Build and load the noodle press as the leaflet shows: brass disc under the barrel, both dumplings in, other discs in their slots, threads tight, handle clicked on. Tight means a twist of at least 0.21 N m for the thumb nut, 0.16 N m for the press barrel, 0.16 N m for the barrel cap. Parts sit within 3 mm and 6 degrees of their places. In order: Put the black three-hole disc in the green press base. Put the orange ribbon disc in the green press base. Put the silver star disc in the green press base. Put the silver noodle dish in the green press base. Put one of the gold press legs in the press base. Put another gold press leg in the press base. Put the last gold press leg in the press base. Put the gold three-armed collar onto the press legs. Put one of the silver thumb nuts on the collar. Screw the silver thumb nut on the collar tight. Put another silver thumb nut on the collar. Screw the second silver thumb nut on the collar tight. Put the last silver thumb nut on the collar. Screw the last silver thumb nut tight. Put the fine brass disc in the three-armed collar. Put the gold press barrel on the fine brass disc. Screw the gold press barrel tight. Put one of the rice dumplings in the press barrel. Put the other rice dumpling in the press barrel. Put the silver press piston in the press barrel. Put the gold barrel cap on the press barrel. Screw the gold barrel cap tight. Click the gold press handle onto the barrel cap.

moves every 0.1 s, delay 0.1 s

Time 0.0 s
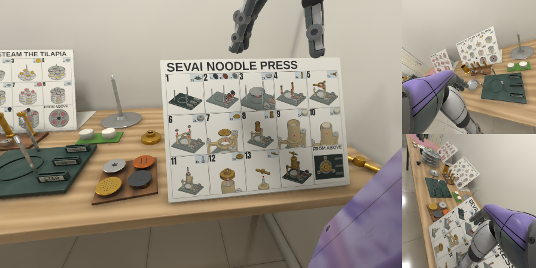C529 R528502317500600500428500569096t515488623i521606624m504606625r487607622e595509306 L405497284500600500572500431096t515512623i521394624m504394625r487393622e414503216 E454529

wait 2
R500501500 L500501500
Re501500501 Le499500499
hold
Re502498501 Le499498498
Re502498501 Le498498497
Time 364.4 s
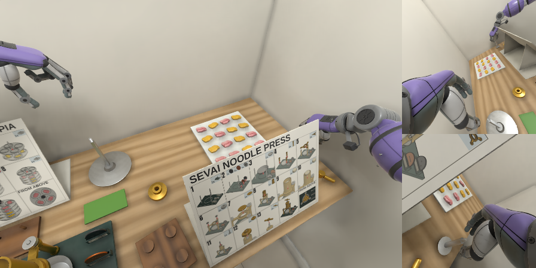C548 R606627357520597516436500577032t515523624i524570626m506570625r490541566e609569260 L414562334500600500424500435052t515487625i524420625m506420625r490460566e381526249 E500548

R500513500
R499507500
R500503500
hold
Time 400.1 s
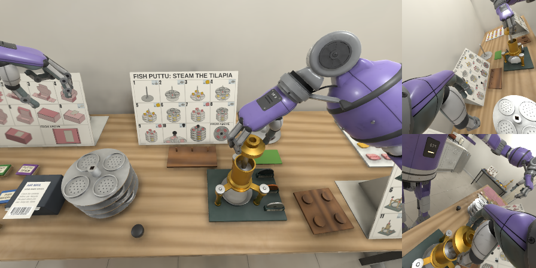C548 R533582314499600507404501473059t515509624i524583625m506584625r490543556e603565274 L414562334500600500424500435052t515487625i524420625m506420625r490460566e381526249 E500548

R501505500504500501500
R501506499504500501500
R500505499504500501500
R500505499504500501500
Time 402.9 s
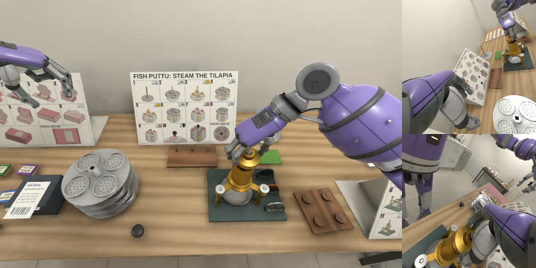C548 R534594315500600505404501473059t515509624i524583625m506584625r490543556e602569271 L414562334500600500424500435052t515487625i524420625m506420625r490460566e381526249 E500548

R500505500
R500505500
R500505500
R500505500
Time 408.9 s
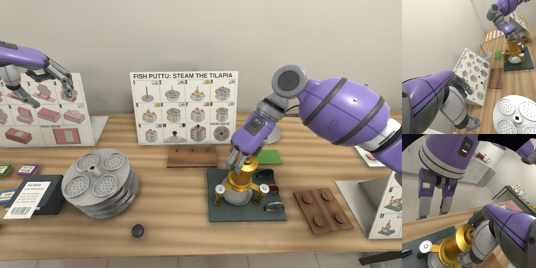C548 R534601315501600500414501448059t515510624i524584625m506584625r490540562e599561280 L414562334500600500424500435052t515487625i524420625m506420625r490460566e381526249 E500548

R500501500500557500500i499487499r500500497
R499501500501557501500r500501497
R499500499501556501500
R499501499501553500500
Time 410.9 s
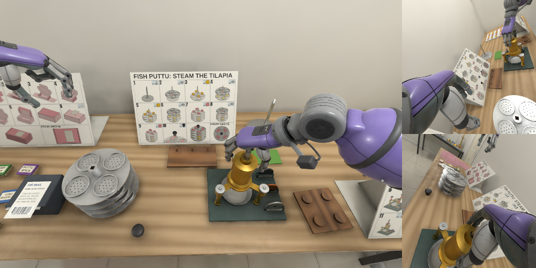C548 R534602315501600500407501538074t515502624i524591626m507591625r490540564e615558263 L414562334500600500424500435052t515487625i524420625m506420625r490460566e381526249 E500548

R500499501500441501500r500500501
R499500500499441500500
R499500500499442500500e466499540
R499499500499441500500
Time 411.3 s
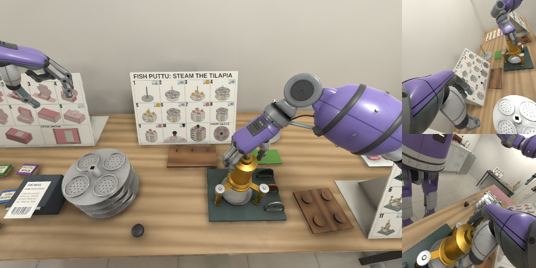C548 R533602315500600501409501458074t515502624i524591626m507591625r490540566e606559274 L414562334500600500424500435052t515487625i524420625m506420625r490460566e381526249 E500548

R500499500499451500500t500505500i500496500m500495500e468493531
R500498500499474499500t500511500i500490500m500489500
R500499499500493499500t500503500i500499500m500499500
Rt501511500i500496500m500496500r500500499
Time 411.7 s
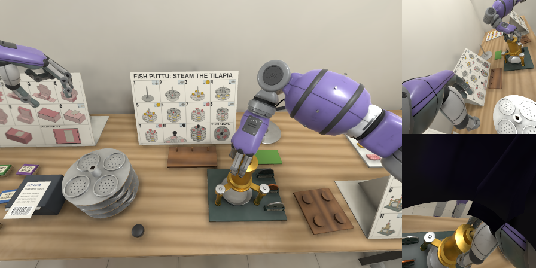C548 R533601315500600500444500417063t515507624i524586626m506585625r490540566e594557286 L414562334500600500424500435052t515487625i524420625m506420625r490460566e381526249 E500548

R500500500500511500500t501521498i499491499m500491498r500500497
R500500500500533500500t502529496i499487499m499487497
R500500499500551500500r500500497
R500500499500557500500t502529495i499486499m500486498r500500497
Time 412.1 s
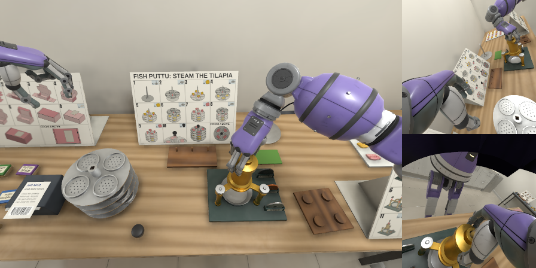C548 R534601315501600500416501446059t514510624i524584625m506584625r490540563e602558279 L414562334500600500424500435052t515487625i524420625m506420625r490460566e381526249 E500548

R500500499500558501500e535495463
R500500499501557501500r500500497
R500500499501554501500
R500500499500552501500r500501497
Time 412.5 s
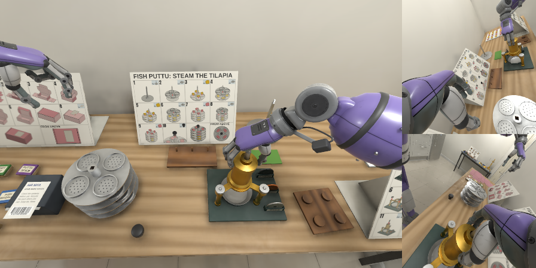C548 R534601315501600500401501514059t514510624i524584625m506584625r490541559e612556268 L414562334500600500424500435052t515487625i524420625m506420625r490460566e381526249 E500548

R499501499500552500500e506507484
R499501499500552500500
R499501499501553500500t504529495i498486499r499501499
R499501500501555500500
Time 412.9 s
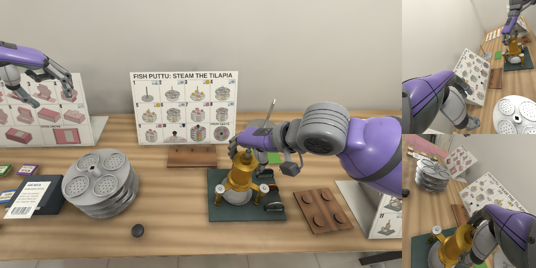C548 R534601315500600500445501583059t513510624i524584625m506584625r490542557e614560262 L414562334500600500424500435052t515487625i524420625m506420625r490460566e381526249 E500548

R499501500501556500500
R499500500500540500500
R499500500500519499500t505529495r500501499
hold
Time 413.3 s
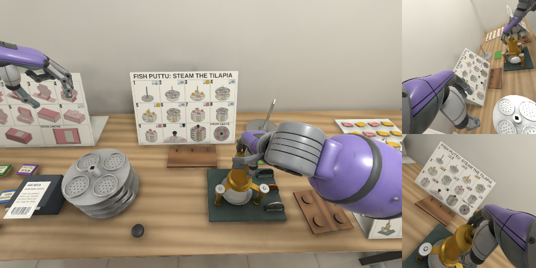C548 R533601315499600500496500600059t513510624i524584625m506584625r489542556e606570266 L414562334500600500424500435052t515487625i524420625m506420625r490460566e381526249 E500548

hold
Rt504524496i498488499m500487497
R499500501500499500500t501510499i499495500m500495499
R499500501500498500500t499500500i500501500m500501500
R499500500500494500500t500499500
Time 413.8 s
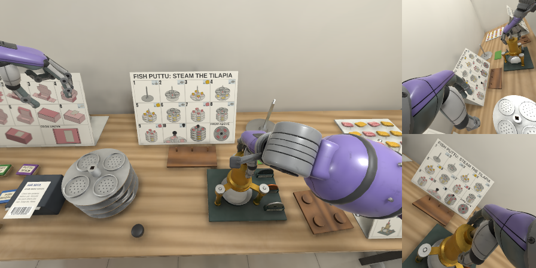C548 R533601315500600500497500600060t514509624i523584625m506584625r489543555e605570266 L414562334500600500424500435052t515487625i524420625m506420625r490460566e381526249 E500548

R499501500500476500500t500499500i500502500m500502500
R500501500500456500500t500499500i500502500m500502500
R502500500500446500500t500496500i500505500m500504500r500500501
R502499500500444500500t500494500i500505500m500506500r500498505e521465496
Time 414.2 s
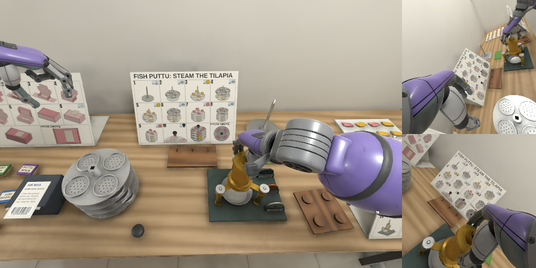C548 R533602315501600500464501593065t514507624i524587625m506587625r489543555e611565263 L414562334500600500424500435052t515487625i524420625m506420625r490460566e381526249 E500548

R501499501500447501500t501496500i500503500m500503500r501497506e513464507
R500499502500451501500r501498507
R501499502500450501500t501500500r500499505e494487518
R500500501499447501500r500500504
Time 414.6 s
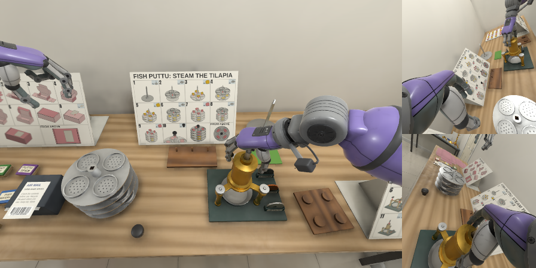C548 R533601314501600500406501534074t515502624i524591626m506591625r490540563e616551266 L414562334500600500424500435052t515487625i524420625m506420625r490460566e381526249 E500548

R500499501499445501500
R500500500499442500500
R500500500500442500500
R500500500500442499500
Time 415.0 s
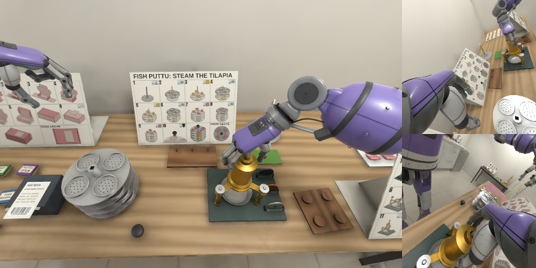C548 R534601315500600501410500457074t515502624i524591626m506591625r490540566e604554279 L414562334500600500424500435052t515487625i524420625m506420625r490460566e381526249 E500548

R500499500499452499500t500506500i500496500m500495500e466497530
R500499500499474499500t500511500i500490500m500489500
Rt500504500i500499500m500498500
R501501499500500499500t501511500i500496500m500496499r500500498
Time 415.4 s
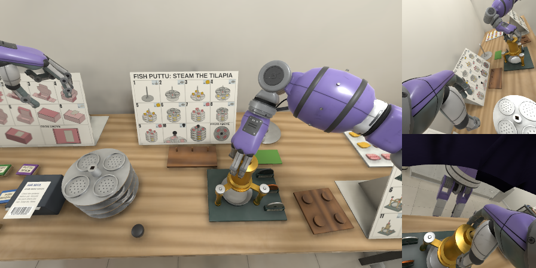C548 R534601315499600500444500417063t515507624i524586626m506586625r490540566e596553287 L414562334500600500424500435052t515487625i524420625m506420625r490460566e381526249 E500548

R500501500500512499500t501522498i499491499m500492498r500500497
R500501500500533499500t502528496i499487499m500488498r500500497
R500500499500550500500r500500497
R500500499500557500500t502529495i499486499m500486498r500500497e538497464
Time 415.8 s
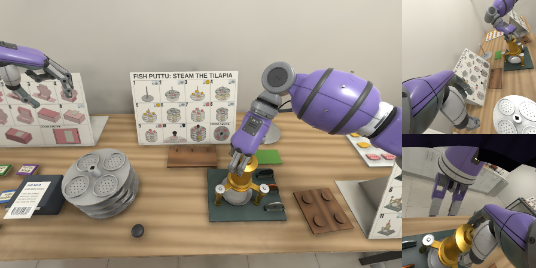C548 R534602315501600500428501430059t515510624i524585625m506584625r490540563e599554284 L414562334500600500424500435052t515487625i524420625m506420625r490460566e381526249 E500548

R500501499500558501500r500500497
R500501499501555501500t503529495r500500497
R500500499501553500500r500501497
R499500499500551500500
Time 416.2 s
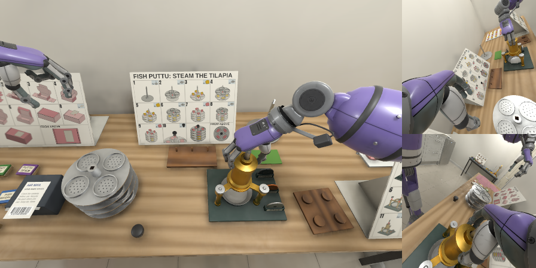C548 R534601315501600500400501504059t514510624i524584625m506584625r490541559e613552270 L414562334500600500424500435052t515487625i524420625m506420625r490460566e381526249 E500548

R499501499500549501500e505515481
R499501499500550500500t504529495r500501499e496529485
R499501499501554500500
R499501500501556500500
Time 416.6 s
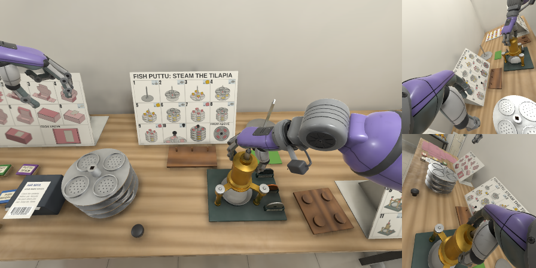C548 R534602315501600499435501576059t513510624i524584625m506584625r490542557e615559262 L414562334500600500424500435052t515487625i524420625m506420625r490460566e381526249 E500548

R499501500501558500500t505526496i498487499m500487498r500501499
R499500500501541500500t502512499i499494500m500494499
R499500500500519499500t499500500i501500500m500501500r500499500
R499501501500504499500t500499500i501501500r500499501
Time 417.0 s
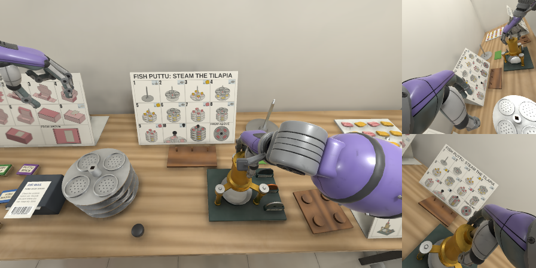C548 R534602315499600500493500600059t514510624i524585625m506584625r490543556e606569266 L414562334500600500424500435052t515487625i524420625m506420625r490460566e381526250 E500548

R500501500500499499500t500499500i500502500m500502500
R500501500500482499500t501499500i500503500m500502500
R500501500500460499500t501497500i500504500m500504500
R501500500500446500500t501494500i500505500m500506500r500499504
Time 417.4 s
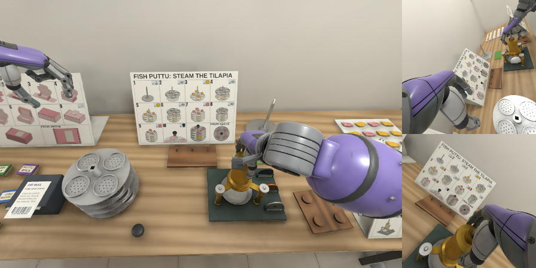C548 R533602315500600500487500599065t513507624i524587625m506587625r490542557e607569266 L414562334500600500424500435052t515487625i524420625m506420625r490460566e381526250 E500548

R501499500499443501500i499503500m500503500r500499505
R500499501499446501500t501498500r500498506e515465504
R500499502500449501500t501500500r500499505e507468513
R501498503501451501500r500500504
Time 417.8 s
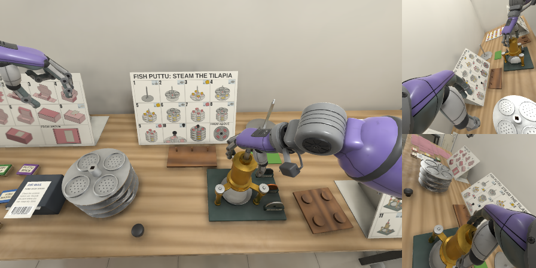C548 R533602315501600499417502555074t514502624i523591625m506591625r490540563e616552264 L414562334500600500424500435052t515487625i524420625m506420625r490460566e381526250 E500548

R501499502500449501500
R500499500499447501500r500500501
R500499500499444501500
R499500501500443500500
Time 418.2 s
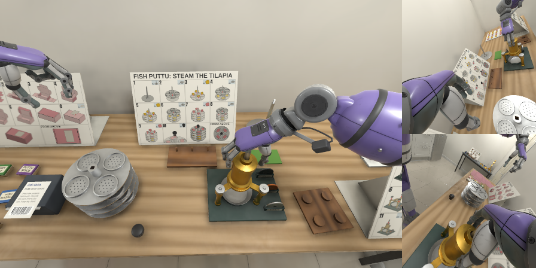C548 R534602315500600500401500484074t515502624i523591625m506591625r490540566e609553275 L414562334500600500424500435052t515487625i524420625m506420625r490460566e381526249 E500548

R499500501500443500500
R500500500499446499500t500503500i500497500m501497500e463498534
R500499500499465499500t500509500i500492500m501492500
Rt501503500i500499500m500499500
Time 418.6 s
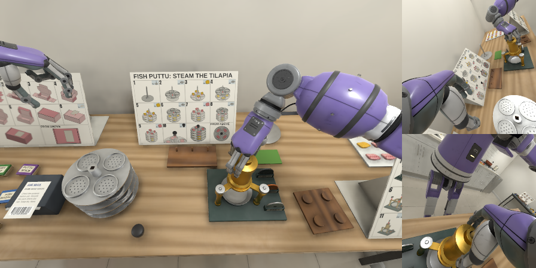C548 R533602315499600500435500424072t515503624i523591625m506590625r490540566e598554285 L414562334500600500424500435052t515487625i524420625m506420625r490460566e381526249 E500548

R501500500500499499500t501511500i500495500m500495500r500500499
R501500500500505499500t501521499i500491500m500491499r500500497
R500500500500524499500t502528496i499486499m500487498
R500501499500545500500r500500497
